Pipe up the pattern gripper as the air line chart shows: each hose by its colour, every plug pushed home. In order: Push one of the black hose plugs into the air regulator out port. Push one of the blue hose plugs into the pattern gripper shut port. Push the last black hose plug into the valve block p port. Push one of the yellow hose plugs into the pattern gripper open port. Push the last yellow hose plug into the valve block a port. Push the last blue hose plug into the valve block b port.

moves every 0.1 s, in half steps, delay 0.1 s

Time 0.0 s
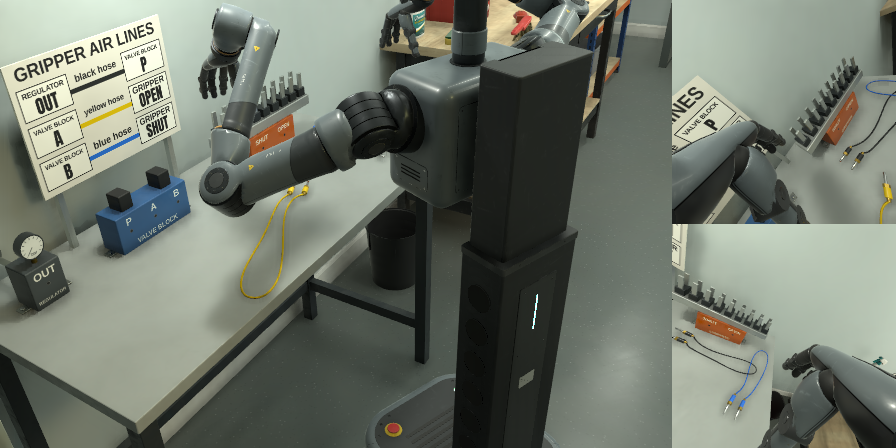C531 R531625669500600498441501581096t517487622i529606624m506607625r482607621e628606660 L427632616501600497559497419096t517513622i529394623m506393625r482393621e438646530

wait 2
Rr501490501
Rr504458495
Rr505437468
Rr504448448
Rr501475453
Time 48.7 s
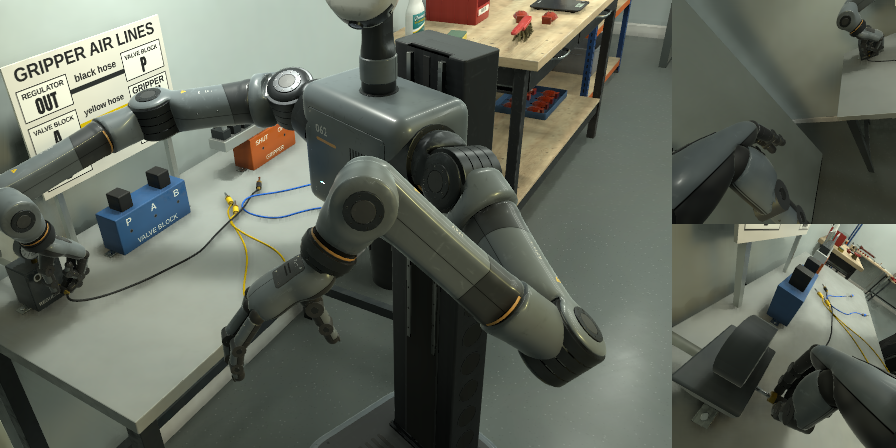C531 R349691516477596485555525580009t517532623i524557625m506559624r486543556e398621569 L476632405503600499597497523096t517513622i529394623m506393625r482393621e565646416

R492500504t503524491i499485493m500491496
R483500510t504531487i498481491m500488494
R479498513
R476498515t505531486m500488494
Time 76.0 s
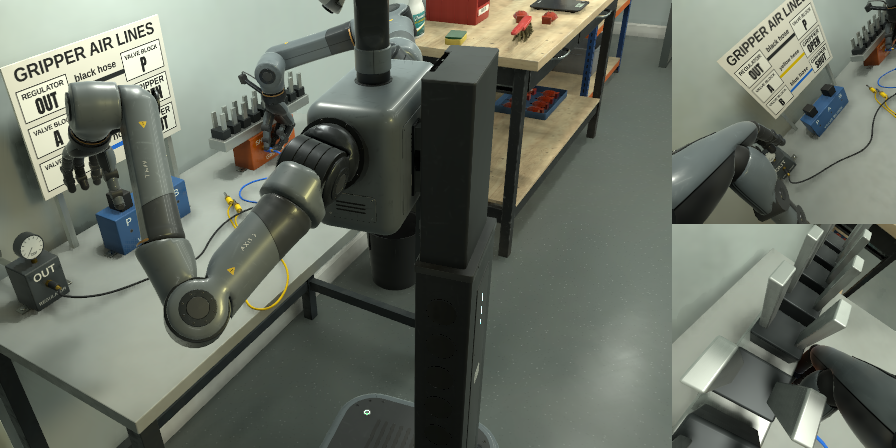C531 R438690670462585463551553568007t512535623i524557625m506559624r486543556e527610666 L387632509501600497568497427096t517513622i529394623m506393625r482393621e441646438

hold
hold
hold
hold
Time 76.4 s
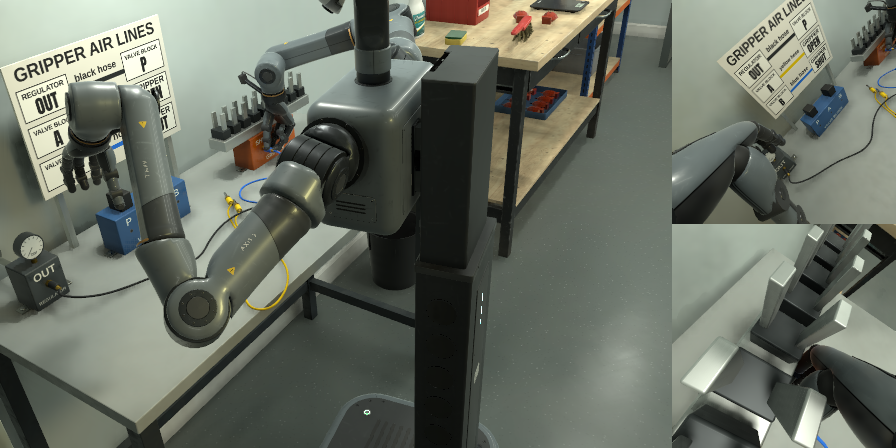C531 R438690670462585463551553568007t511535623i524557625m506559624r486543556e527610666 L387632509501600497568497427096t517513622i529394623m506393625r482393621e441646438

hold
hold
hold
hold
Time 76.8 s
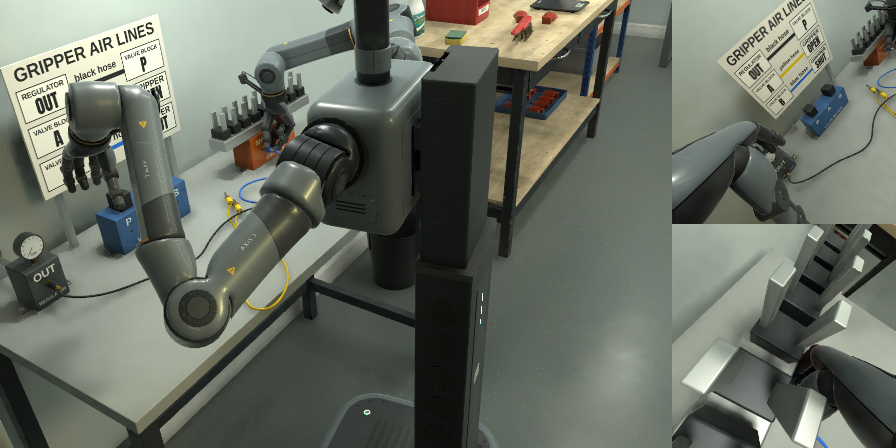C531 R438690670462585463551553568007t511535623i524557625m506559624r486543556e527610666 L387632509501600497568497427096t517513622i529394623m506393625r482393621e441646438

hold
hold
hold
hold
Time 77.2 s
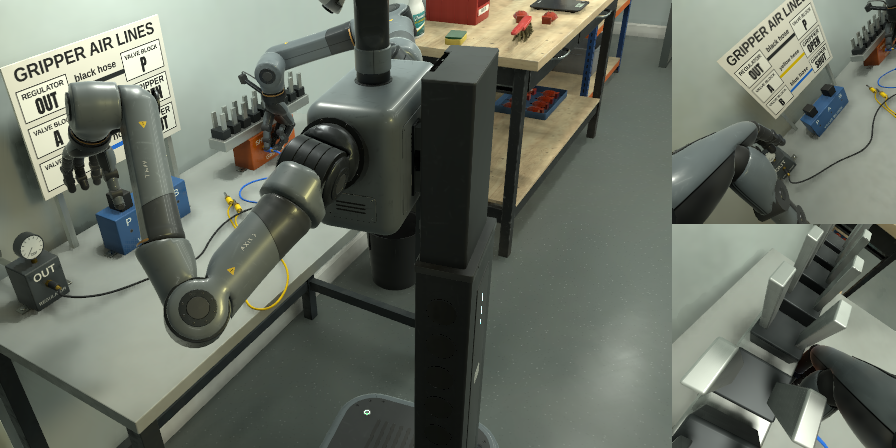C531 R438690670462585463551553568007t511535623i524557625m506559624r486543556e527610666 L387632509501600497568497427096t517513622i529394623m506393625r482393621e441646438

R501498498500500500500
hold
hold
Rt504530487
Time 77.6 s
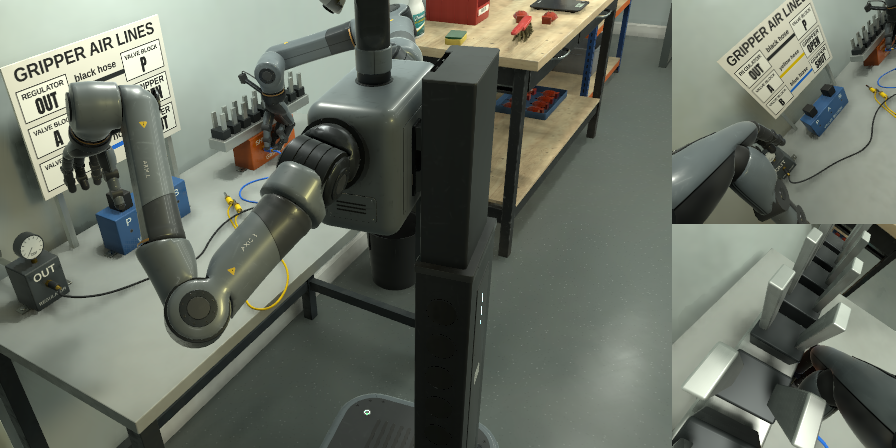C531 R438690671462585463552553567004t510537622i524556625m506559624r486543556e527610666 L387632509501600497568497427096t517513622i529394623m506393625r482393621e441646438

Rt504519492i499487495
Rt509510496i499494498m500492496r500499501
R496508492t508508497m500491496r500499502 L497502498
Rm500490496
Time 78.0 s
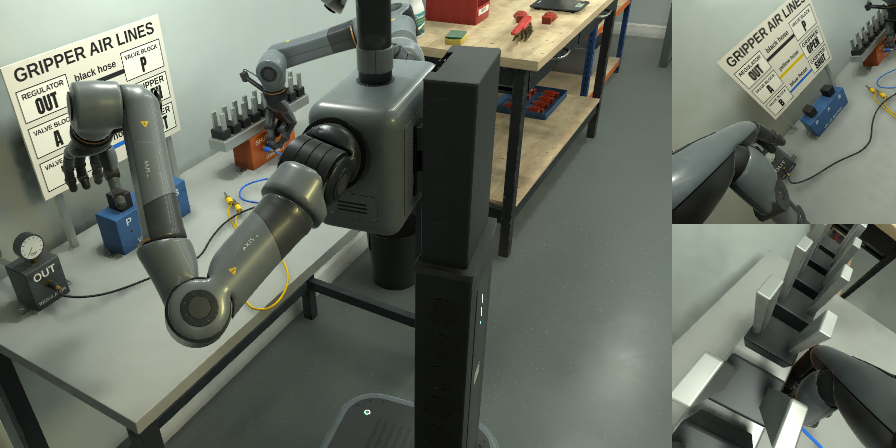C531 R439689671462585463552553568000t511549618i523544620m506558623r486543557e528609666 L387631509501600497568497427096t517513622i529394623m506393625r482393621e441646438

Rt507509497
R498510489498498499500t505502500i500505502m500494498r500499502
R499510487t505487504i501516504m500503500r500499505
R499512487499498497500t504478505i502520504m500509500r500499505
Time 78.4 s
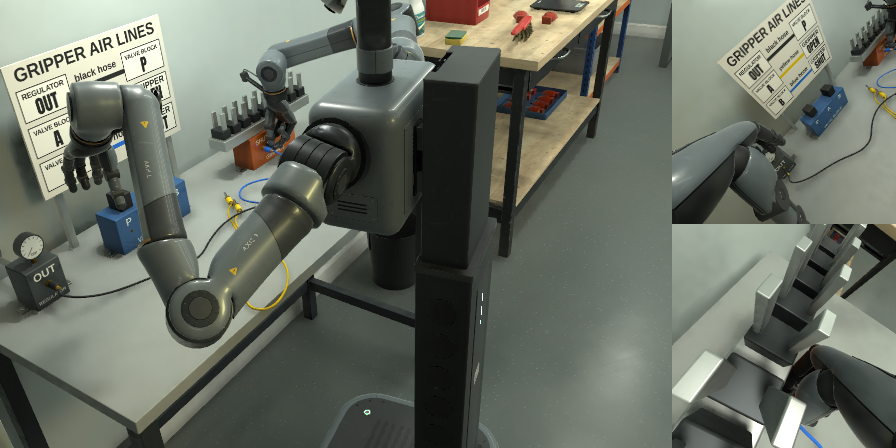C531 R439689671462585463551553568000t512550618i523545620m506558624r487542559e528609666 L387631508501600497568497427096t517513622i529394623m506393625r482393621e441646438

Rt504476505m500509500r500500506
R499510490t504477506i502519505r500499505 L497500501
Rt501477507i501517505
Rt502476506i501506501
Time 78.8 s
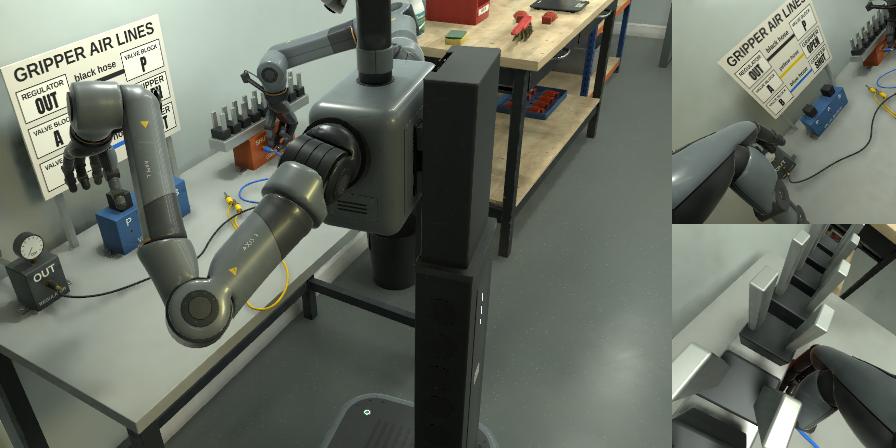C531 R441689671463585463552552568006t517543618i525564624m506568624r487541566e528609666 L387631509501600497568497427096t517513622i529394623m506393625r482393621e441646438

Rt501474506
Rt501471506 L494504498
Rt500472505 L495504497
Rt499499500 L498500499
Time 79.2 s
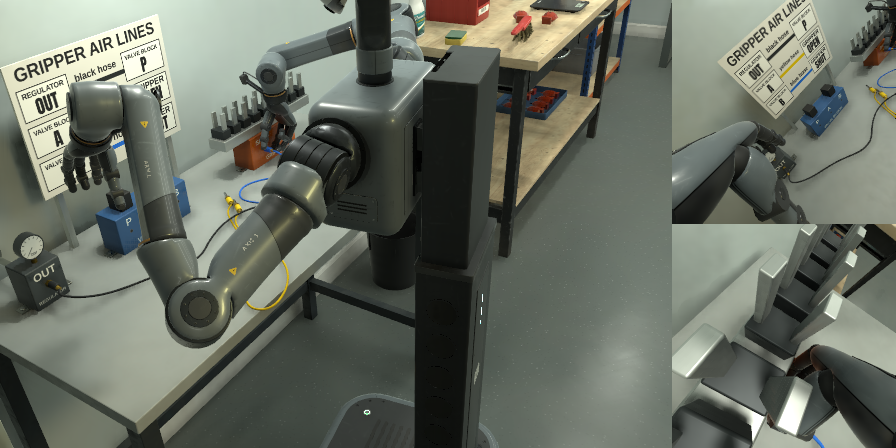C531 R439690669463585462551552568033t518519624i525567625m506568624r487540567e527610666 L387632508501600497568497427096t517513622i529394623m506393625r482393621e441646438

Rt499509499 L503498502
R509492504 L502498504
R511486505t500507499 L501500503
R511478502t500503500
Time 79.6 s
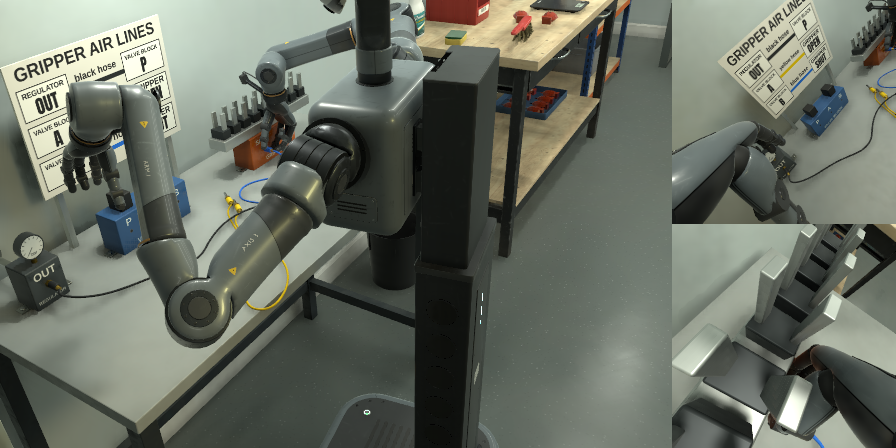C531 R440689670463585462551552568028t517524624i525567625m506568624r487540567e527609666 L387632509501600497568497427096t517513622i529394623m506393625r482393621e441646438

R514472497
R530466484
R551464467 L501500498
R565460457
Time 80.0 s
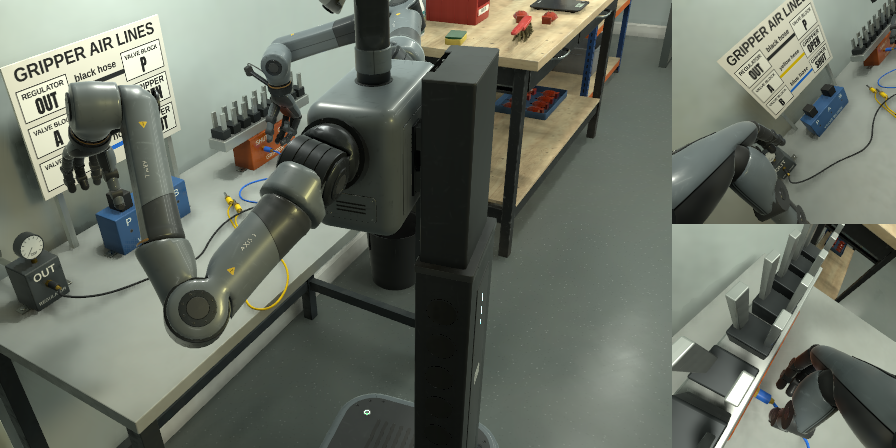C531 R445683668463585463551552568026t517526624i525567625m506568624r487540567e532605665 L387632509501600497568497427096t517513622i529394623m506393625r482393621e441646438

R569458455 L502498497
R558464460
R543474471
R523488487
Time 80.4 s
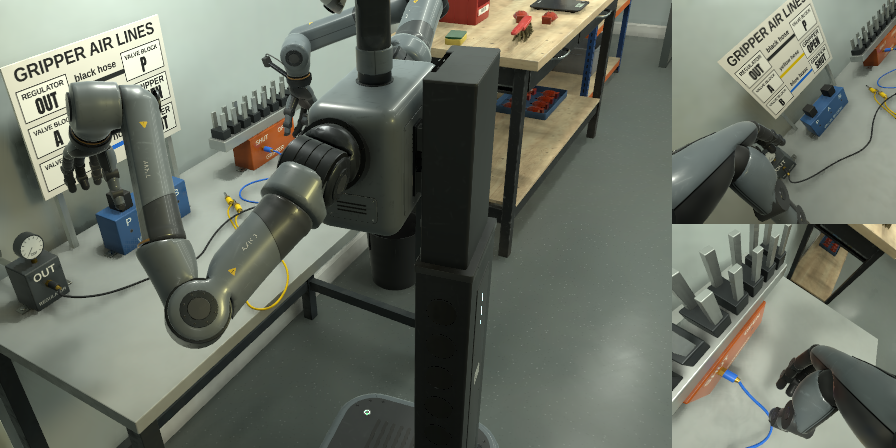C531 R459675659463585463551552568026t517526624i525567625m506568624r487540567e545594659 L387631508501600497568497427096t517513622i529394623m506393625r482393621e441646438

hold
hold
R500500500
B500500501
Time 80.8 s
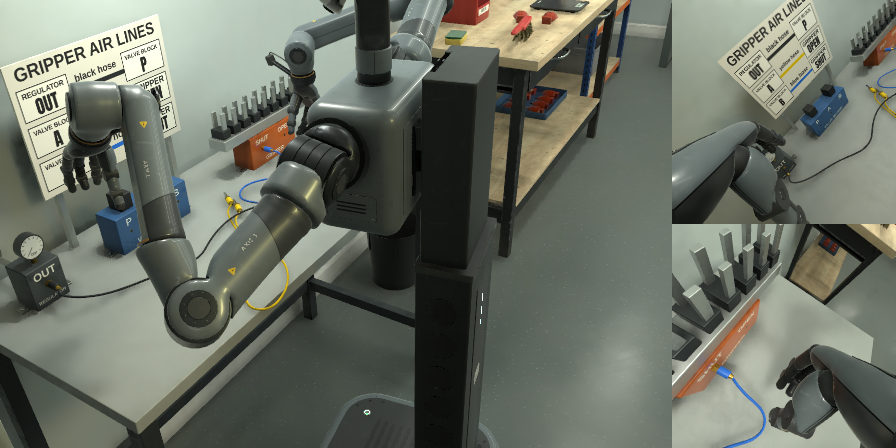C531 R460674658463585462551552568026t517526624i525567625m506568624r487540567e548591657 L387632509501600497568497427096t517513622i529394623m506393625r482393621e441646438

B500500511
B500500529
R497500498 L499500497 B500500548
B500500558
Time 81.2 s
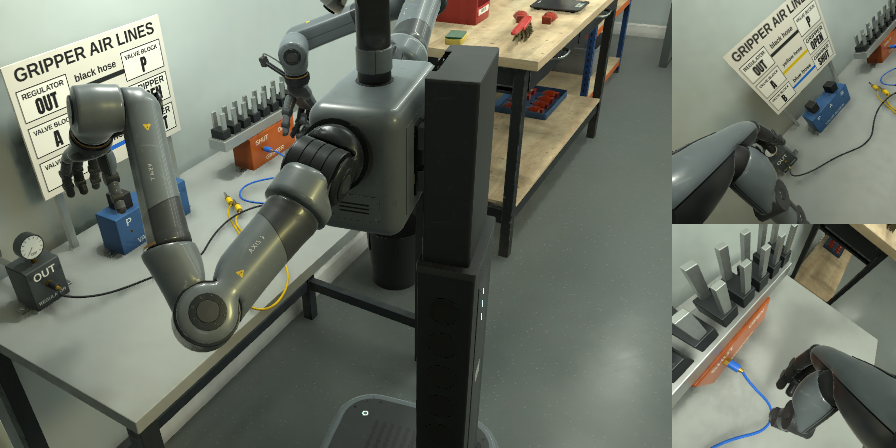C531 R454674655465585460548553571026t517526624i525567625m506568624r487540567e544591658 L389631502501600497572497431096t517513622i529394623m506393625r482393621e444646435

L499502494 B500500557
B500500547
B500500530
L501498506
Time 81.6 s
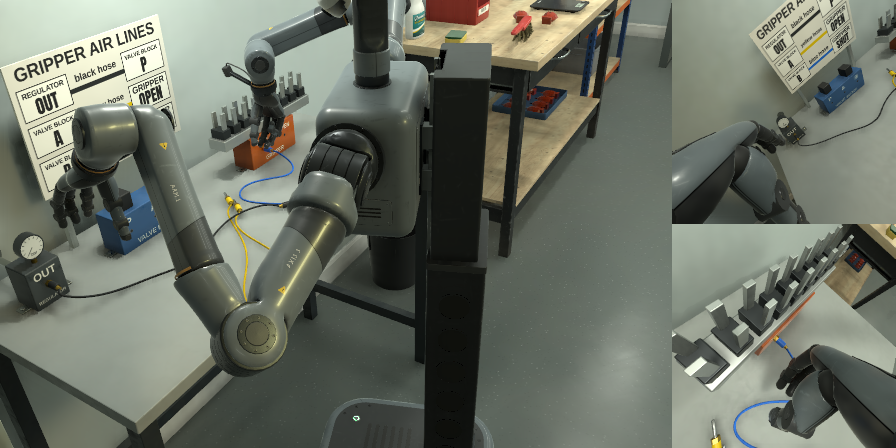C531 R436674642472585456536552577026t517526624i525567625m506568624r487540567e523591660 L395632480502600498582497443096t517513622i529394623m506393625r482393621e461646424

R502502504
L499500504
R502500501
hold
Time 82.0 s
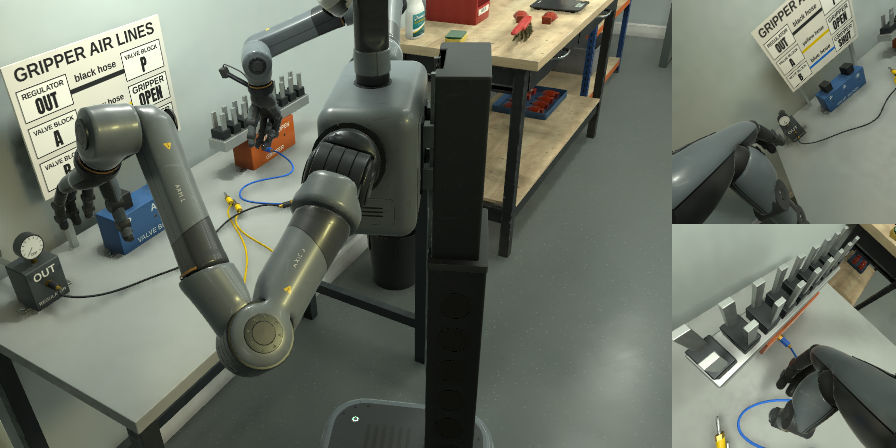C531 R435674642472585455535552578026t517526624i525567625m506568624r487540567e521591660 L396632481502600497582497443096t517513622i529394623m506393625r482393621e463646423

hold
hold
R506502492504516498500
R511502483507532497500
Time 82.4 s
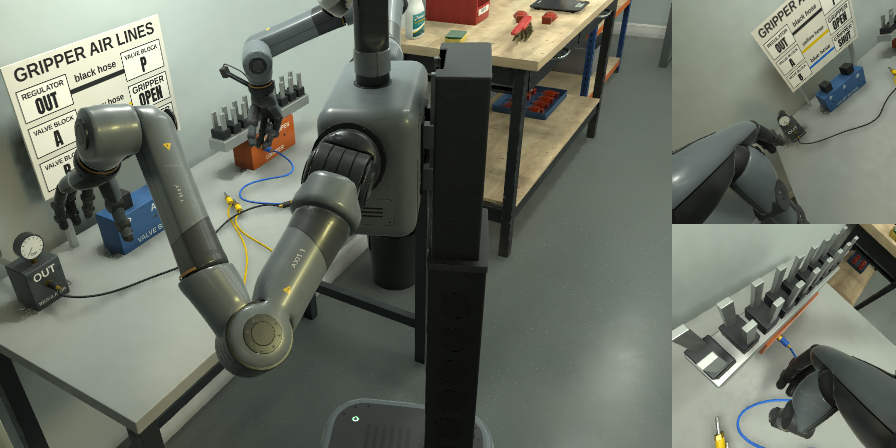C531 R436674642472585456537552577026t517526624i525567625m506568624r487540567e521591660 L395632481501600497582497443096t517513622i529394623m506393625r482393621e463646423

R515504474509544494500
R517504468510552492500
R517506468510556492500
R516506470511558491500
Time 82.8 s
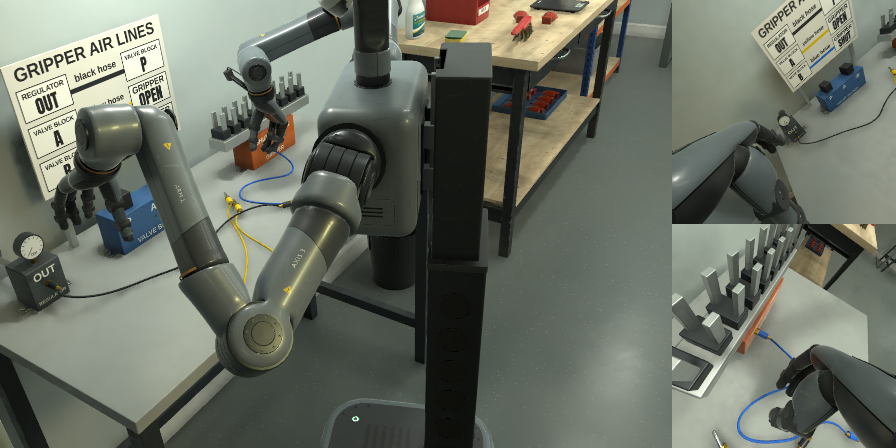C531 R438675636463589474563545563026t517526624i525567625m506568624r487540567e518594661 L396632480501600497582497443096t517513622i529394623m506393625r482393621e463646423

R516506470509558490500
R514506468508558488500
R514506468505558486500
R514506468505558486500
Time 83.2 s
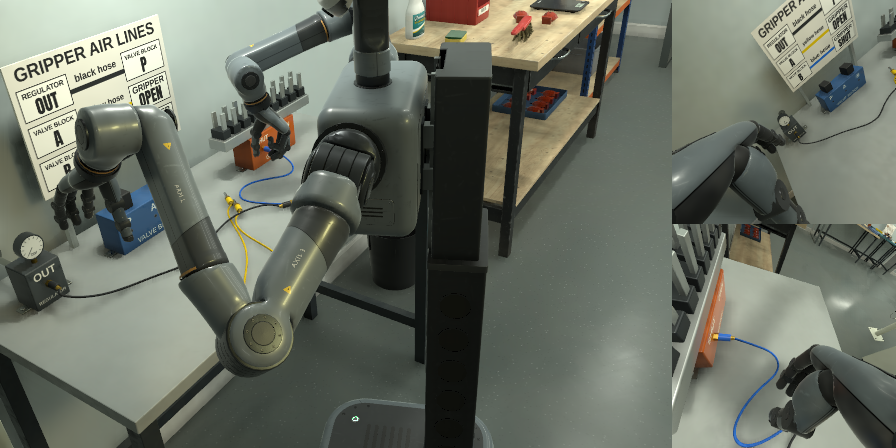C531 R441676630464593496588536532026t517526624i525567625m506568624r487540567e509600663 L396632480501600497582497443096t517513622i529394623m506393625r482393621e463646423

R514506468503558485500
R513506470502556487500
R515506471500556486500
R515508471499558487500
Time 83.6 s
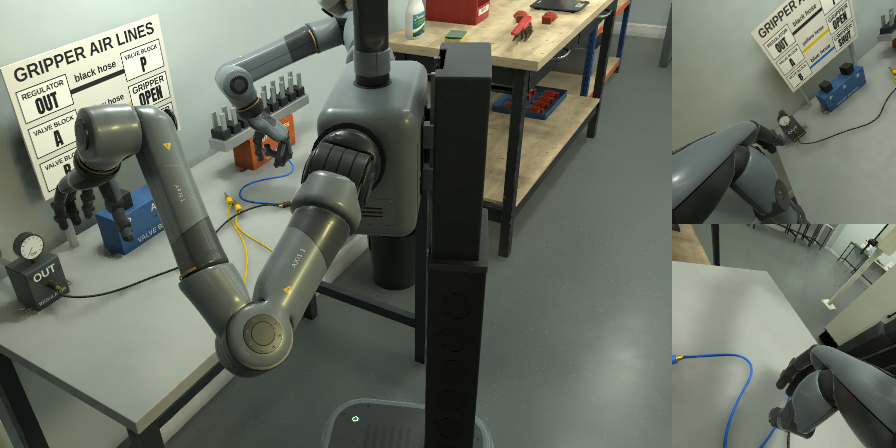C531 R444678624475596511596526492026t517526624i525567625m506568624r487540567e502607664 L395632480501600497582497443096t517513622i529394623m506393625r482393621e463646423

R513508473497558486500e493506500
R513508473495558487500
R512508475493556488500
R512510475493556488500
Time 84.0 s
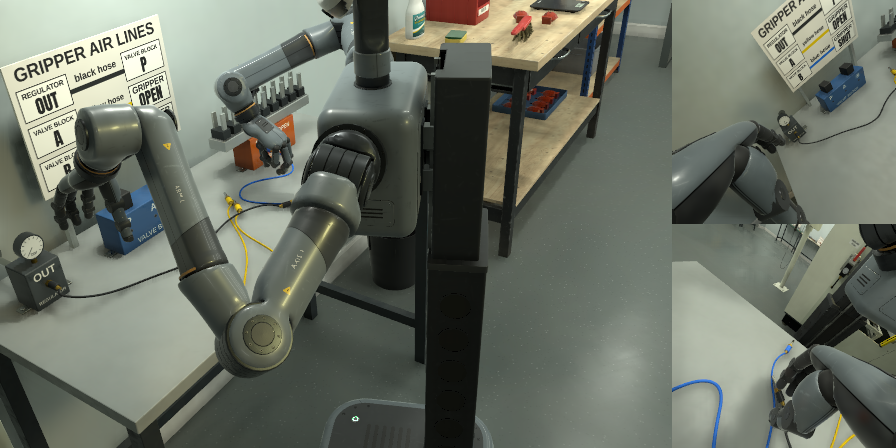C531 R447680619492598516586515451026t517526624i525567625m506568624r487540567e500609664 L395632480501600497582497443096t517513622i529394623m506393625r482393621e463647423

R514512476491558489500
R513514477490558491500
R511518481491550492500
R510522482492542494500
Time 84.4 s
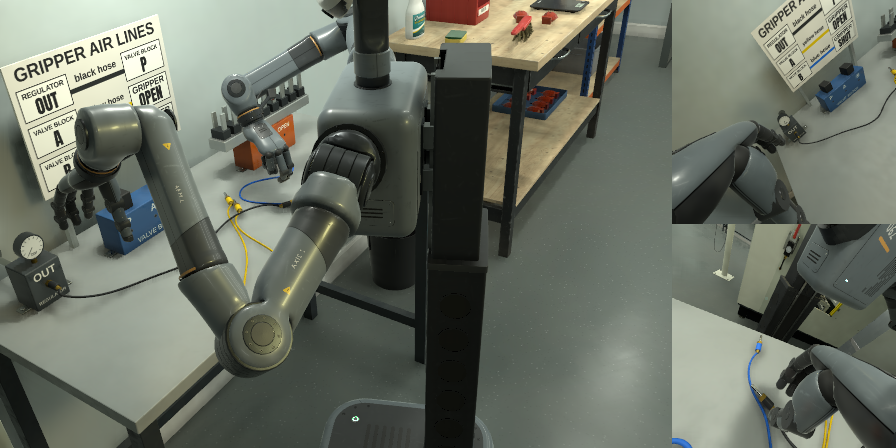C531 R451683614506599511559505419026t517526624i525567625m506568624r487540567e504609664 L396632480501600497582497443096t517513622i529394623m506393625r482393621e463646423

R508532484494526498500
R508538488
R504526493
hold
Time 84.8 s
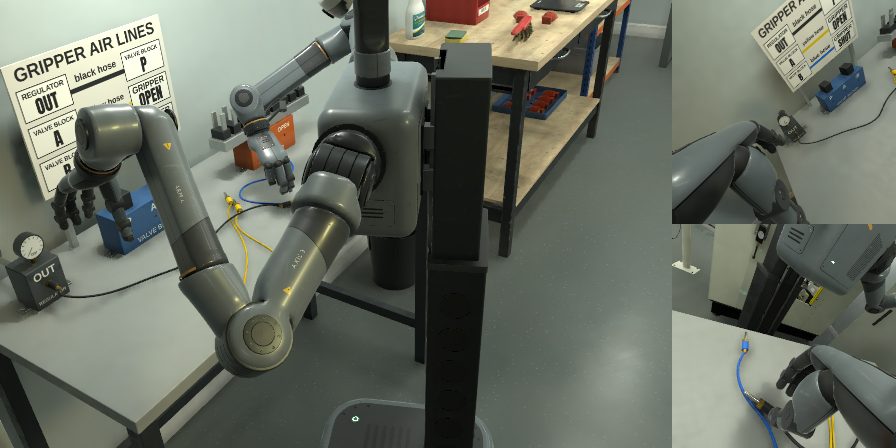C531 R452690611509599506545502411026t517526624i525567625m506568624r487540567e506610665 L396632480501600497582497443096t517513622i529394623m506393625r482393621e463646423

hold
hold
R503520499
R506540499498502499500
R503546499
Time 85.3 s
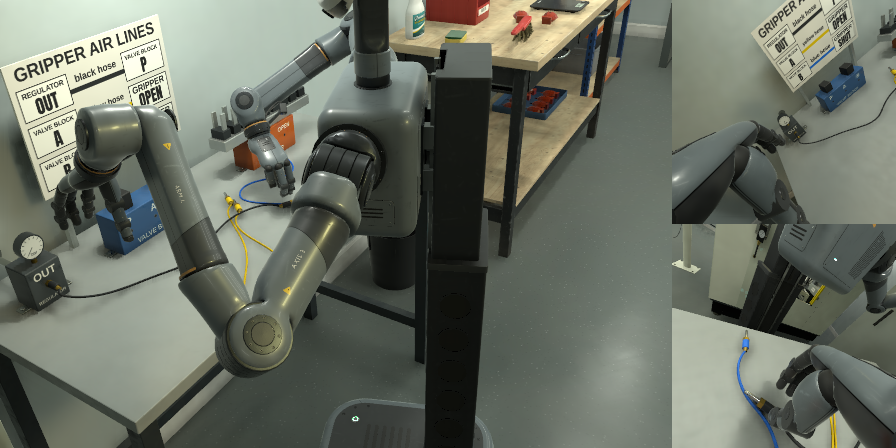C531 R453691611509599506546502411026t517526624i525567625m506568624r487540567e506611665 L396632480501600497582497443096t517513622i529394623m506393625r482393621e463646423

R502540501
R502532501
R501522498502500501500
R501510498
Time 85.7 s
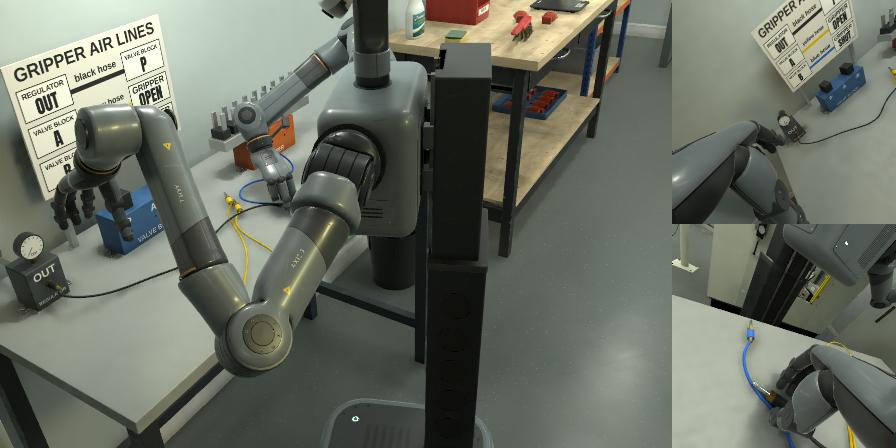C531 R453700611509599505545501411026t517526624i525567625m506568624r487540567e504616665 L395632481501600497582497443096t517513622i529394623m506393625r482393621e463646423

hold
Rm500501501
hold
hold
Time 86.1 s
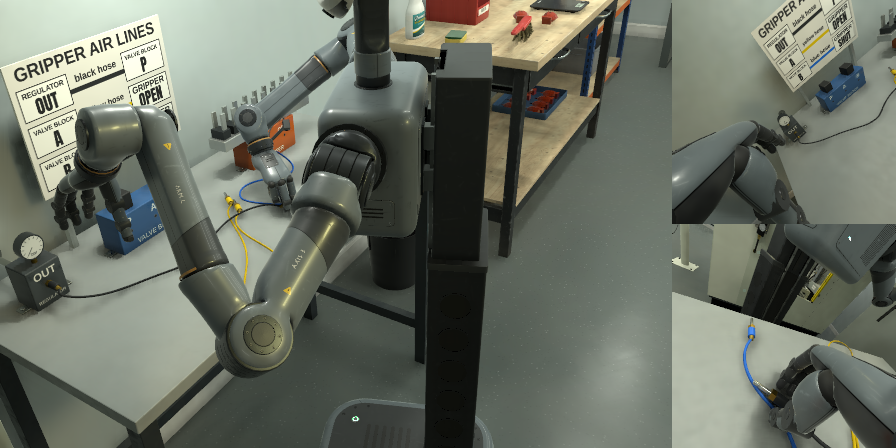C531 R453701610509599506545501411026t517525624i525567625m506567624r487540567e504616665 L396632480501600497582497443096t517513622i529394623m506393625r482393621e463646423

Rm500501502
Rt499503499i500499500
Rt500506500i500495500m500497501
Rm500496501
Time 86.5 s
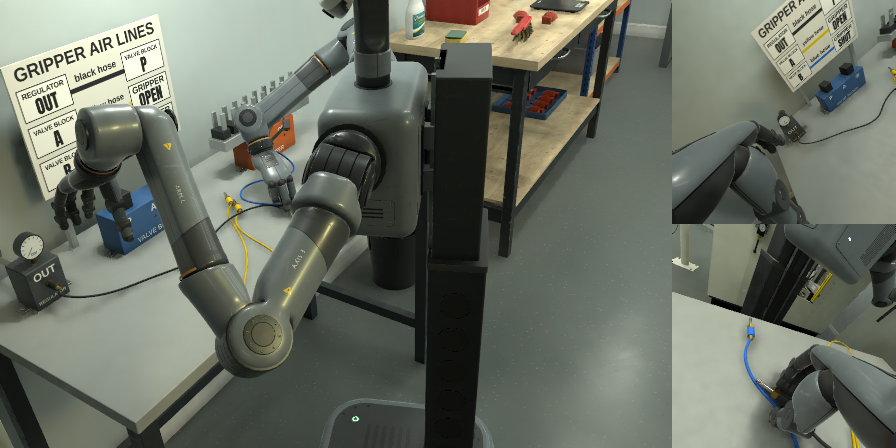C531 R453701610509599506545501411025t517526624i525567625m506566624r487540567e504616665 L396632480501600497582497443096t517513622i529394623m506393625r482393621e463646423

R499504502t500504500i500495500m500496500
Rt500505500m500495500
Rt500505500i500501500m500496500
Rt500505500i500501500m500496501
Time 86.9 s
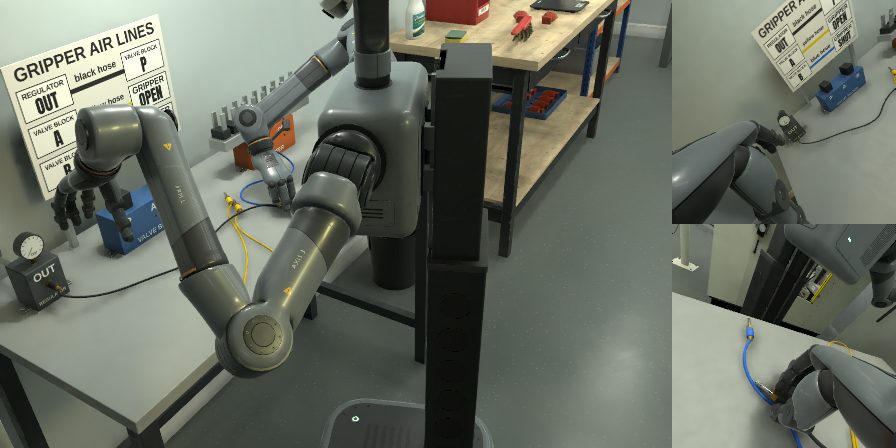C531 R453701610509599506545501411015t517531624i525563625m506562624r487540567e504616665 L396632480501600497582497443096t517513622i529394623m506393625r482393621e463647423

Rt500502499i500498499m500500501
Rt500509497i499493499m500497499r500500498
R501504503t501516495i499490498m500494498r500500497
Rt502519494i499490498m500492497
